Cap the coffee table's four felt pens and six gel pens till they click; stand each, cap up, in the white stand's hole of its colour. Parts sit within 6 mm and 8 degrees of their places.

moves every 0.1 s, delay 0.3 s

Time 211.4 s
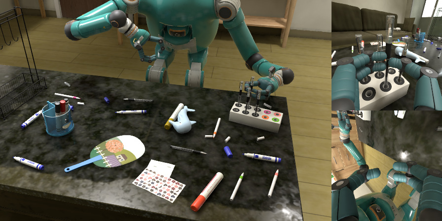C535 R497654587571570500430571500022t500480629i512519631m488519630e398641626 L590673540421500439439501579003t500511628i512492630m488492630e620691647

L500506500
L500506500
L500505500
L500505500
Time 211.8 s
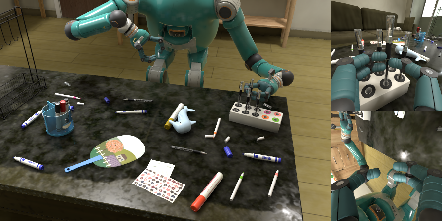C535 R497654587571570500430571500022t500480629i512519631m488519630e398641626 L590676540421500439439501579003t500511628i512492630m488492630e619691647

L500506500
L500506500
L500505500
hold
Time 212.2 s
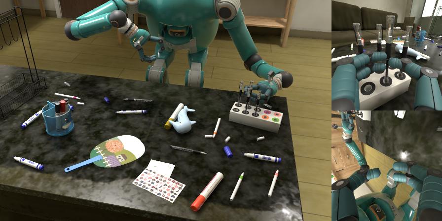C535 R497654587571570500430571500022t500480629i512519631m488519630e398641626 L590678540421500439439501579003t500511628i512492630m488492630e618692647

hold
hold
Lt500493496i500506496m500506497
Lt500499500i500501500m500501500
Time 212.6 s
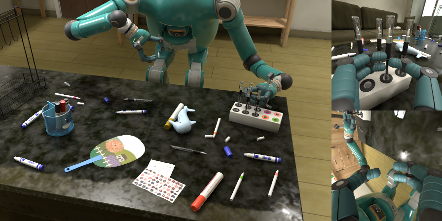C535 R497654587571570500430571500022t500480629i512519631m488519630e398641626 L590680540421500439439501579003t500511628i512492630m488492630e618692647

Lt500502500i500499500m500499500
Lt500503500i500497500m500497500
Lt500504499i500496499m500496499
Lt500507500i500491500m500491500
hold
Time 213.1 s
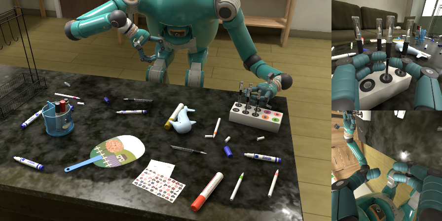C535 R497654587571570500430571500022t500480629i512519631m488519630e398641626 L590680540421500439439501579007t500514629i512490630m488490630e618692647

Li500494501
Lt500501501
hold
hold
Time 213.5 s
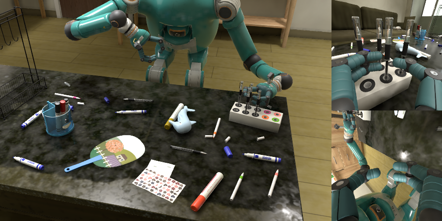C535 R497654587571570500430571500022t500480629i512519631m488519630e398641626 L590680540421500439439501579021t500520629i512482630m488482630e618692647

hold
L503500502
L506499505
L510492508
